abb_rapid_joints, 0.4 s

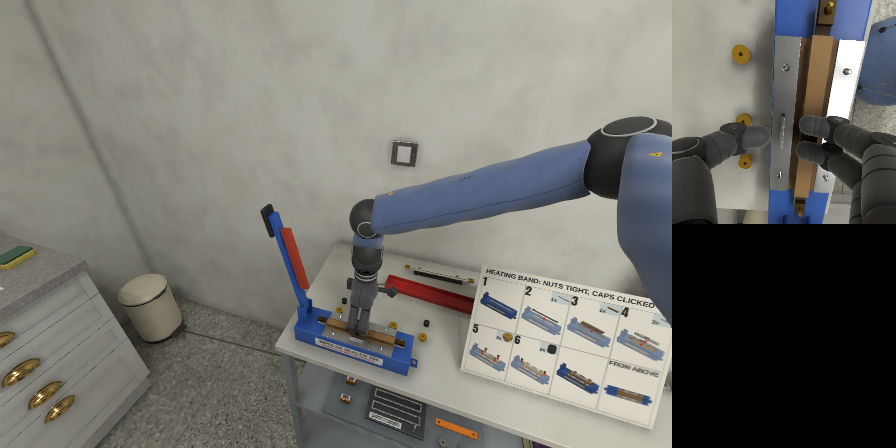R joints 101 15 -117 104 -64 4 8, 699 23 79, 1 0 -100, -98 19 -1, 28, tips 0 -26 159, 15 25 160, -15 24 160. Torso joints 730. Camera 146 11 767, 83 14 -54, 16 -99 0
MoveAbsJ [101.0,15.4,-117.3,104.1,-64.3,3.8,7.8], vmax, fine, tool0;
g_MoveTo 27.6;
Set_thumb [0.0,-25.6,158.8];
Set_index [15.2,24.7,160.5];
Set_middle [-15.2,24.3,159.9];
Set_torso [729.8];

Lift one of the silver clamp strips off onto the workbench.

MoveAbsJ [101.0,15.4,-117.3,104.1,-64.3,3.8,7.9], vmax, fine, tool0;
g_MoveTo 12.7;
Set_thumb [0.0,-19.3,158.7];
Set_index [15.2,14.7,160.5];
Set_middle [-15.2,16.0,160.0];
